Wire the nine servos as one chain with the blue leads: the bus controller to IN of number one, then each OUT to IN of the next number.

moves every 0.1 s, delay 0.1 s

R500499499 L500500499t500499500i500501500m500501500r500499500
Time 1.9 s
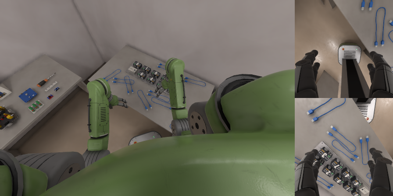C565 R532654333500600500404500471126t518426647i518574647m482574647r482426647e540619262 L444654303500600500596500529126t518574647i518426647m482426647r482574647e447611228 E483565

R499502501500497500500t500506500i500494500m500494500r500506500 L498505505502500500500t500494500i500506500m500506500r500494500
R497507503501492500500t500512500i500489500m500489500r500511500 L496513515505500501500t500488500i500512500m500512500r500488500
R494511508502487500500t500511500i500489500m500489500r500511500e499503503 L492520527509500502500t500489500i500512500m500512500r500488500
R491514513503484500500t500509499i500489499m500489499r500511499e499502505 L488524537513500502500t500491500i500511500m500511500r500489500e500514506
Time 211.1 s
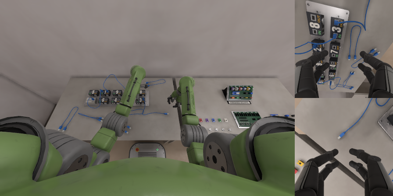C561 R551679335489599495434497575026t518479646i518521646m482521646r482479646e549615261 L468665344480598493518496402080t518548647i518452647m482453647r482547647e458615276 E500560

R496510490500519496500 L450508482493486490500t500497500i500503500m500502500r500498500
R496511489500519496500e497506488 L450508482493487490500t500491500i500508500m500507500r500493500
R495510489500518497500e498506488 L449508482492487490500t500488500i500512500m500511500r500489500
R494510489500518497500 L449508481491487490500t500490500i500512500m500511500r500489500
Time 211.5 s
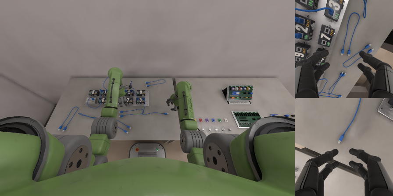C561 R550683331493600497458500591026t518479646i518521646m482521646r482479646e548616256 L446669337500598481536482408074t518545647i518455647m482455647r482545647e447614272 E500560

R495510490500519497500 L449507482491486491500t500489500i500512500m500512500r500488500
R495512489501519497500 L450508481491487492500t500488500i500512500m500512500r500488500
R495511490501519497500 L452507482491488492500t500487500i500512500m500513500r500487500
R496512490501519498500 L461506485492490494500t500495499i500506499m500507499r500493499
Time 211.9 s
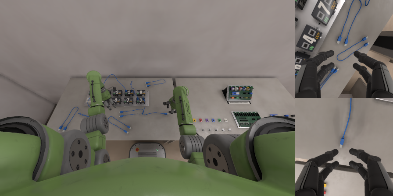C561 R547689327497600499485501599026t518479646i518521646m482521646r482479646e547618251 L425673329520593470549464421045t518530647i518469647m482468647r482531647e437611275 E500560

R497513491501517498500 L472503489494493496500t500485495i500521493m500522493r500478493
R498515494501511498500 L486501494497497498500t500498500i500503500m500503500r500497500
R500516497500505499500 L497500498499499500500t500491498i500511497m500512497r500488497
R501512499 Lt500505502i500493503m500493503r500507503
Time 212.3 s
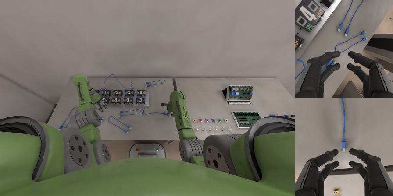C561 R546695323500600500509500600026t518479646i518521646m482521646r482479646e547619247 L412675324531588464554453430016t518517644i518485643m482485644r482515644e429607279 E500560

R501507499 Li500495502
hold
hold
R499500499
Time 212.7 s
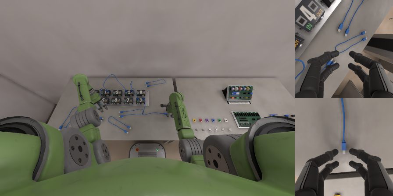C561 R546698323500600500510500599026t518479646i518521646m482521646r482479646e547620248 L412675324530588464555453431026t518521646i518480646m482480647r482520647e428607279 E500560

R500500499
Le500489501
Le500489501
hold
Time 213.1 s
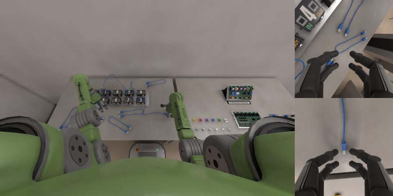C561 R546699323501600500510500599026t518479646i518521646m482521646r482479646e547620248 L412675324530588464554453431027t518521646i518479647m482479647r482521647e429607279 E500560

hold
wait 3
R501500500
hold
hold
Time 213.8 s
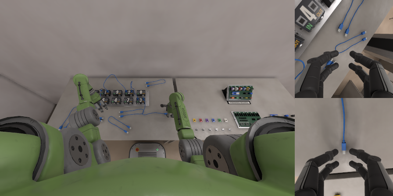C561 R546699323500600500510500599026t518479646i518521646m482521646r482479646e547620248 L412675324530588464555453431027t518521646i518479647m482479647r482521647e429605279 E500560

hold
R501505499
R502511499
R502514499
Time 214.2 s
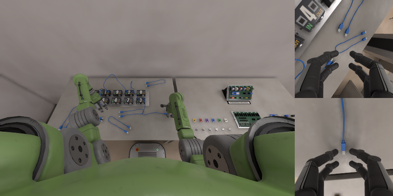C561 R546700324500600500510500599026t518479646i518521646m482521646r482479646e547621248 L412675324530588464555453431027t518521646i518479647m482479647r482521647e429605280 E500560

R501513500
R501510500501501500500
R501507499
hold
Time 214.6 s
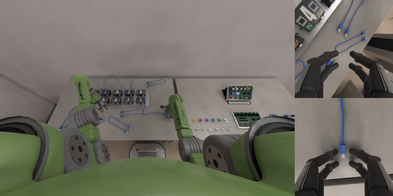C561 R546706324500600500511500599026t518479646i518521646m482521646r482479646e547622249 L412675324530588464555453431027t518521646i518479647m482479647r482521647e428606279 E500560

hold
hold
Rt500502500i500498500m500498500r500502500
Rt500504500i500496500m500496500r500505500
Ri500496500
